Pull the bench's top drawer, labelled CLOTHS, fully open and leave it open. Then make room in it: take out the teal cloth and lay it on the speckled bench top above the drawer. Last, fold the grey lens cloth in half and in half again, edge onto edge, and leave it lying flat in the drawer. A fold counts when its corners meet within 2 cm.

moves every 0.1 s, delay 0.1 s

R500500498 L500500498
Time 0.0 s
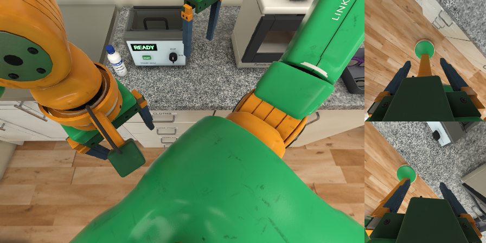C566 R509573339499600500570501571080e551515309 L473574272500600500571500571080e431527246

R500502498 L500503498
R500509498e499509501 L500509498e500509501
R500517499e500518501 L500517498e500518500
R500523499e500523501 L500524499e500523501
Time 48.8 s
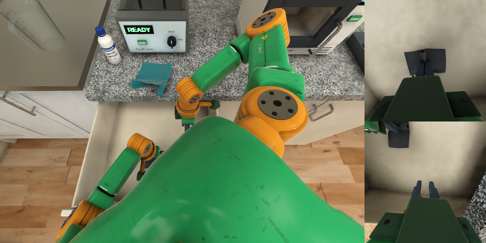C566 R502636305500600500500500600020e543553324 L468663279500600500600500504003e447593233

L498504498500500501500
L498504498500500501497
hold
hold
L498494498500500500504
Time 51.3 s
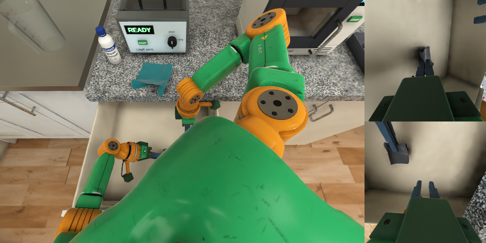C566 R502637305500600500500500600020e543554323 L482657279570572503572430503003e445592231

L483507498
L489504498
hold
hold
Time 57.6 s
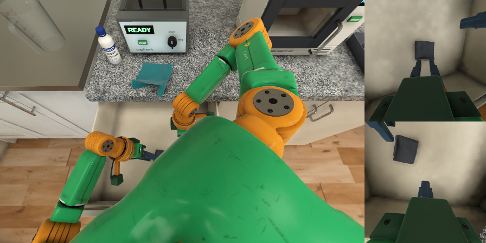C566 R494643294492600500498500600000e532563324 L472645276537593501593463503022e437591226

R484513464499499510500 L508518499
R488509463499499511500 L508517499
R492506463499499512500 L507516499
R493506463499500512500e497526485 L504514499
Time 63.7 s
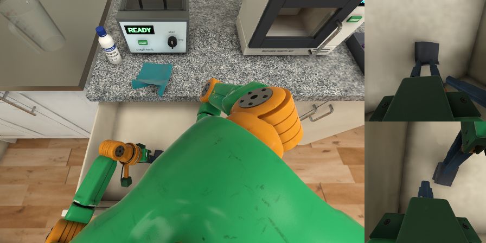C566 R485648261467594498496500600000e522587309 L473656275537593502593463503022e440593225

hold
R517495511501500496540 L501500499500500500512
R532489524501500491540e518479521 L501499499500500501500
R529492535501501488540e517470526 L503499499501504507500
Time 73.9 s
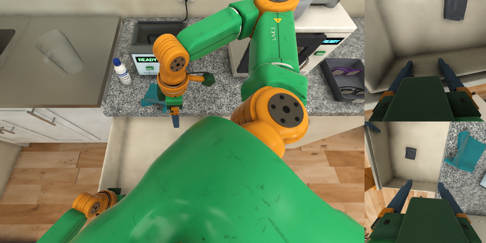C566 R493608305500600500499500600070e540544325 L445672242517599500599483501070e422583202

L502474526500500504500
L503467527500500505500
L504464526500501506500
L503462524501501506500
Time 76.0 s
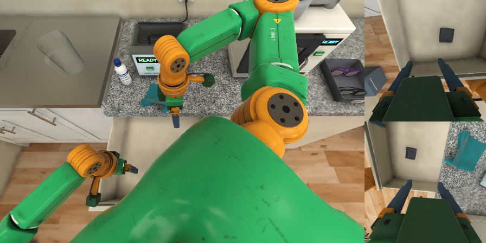C566 R493609305500600500499500600070e540544325 L447640264500600500600500500070e420578221

hold
hold
hold
hold
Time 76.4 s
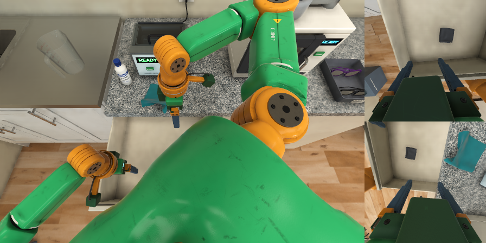C566 R493609305500600500499500600070e540544325 L447640264500600500600500500070e420578221

done
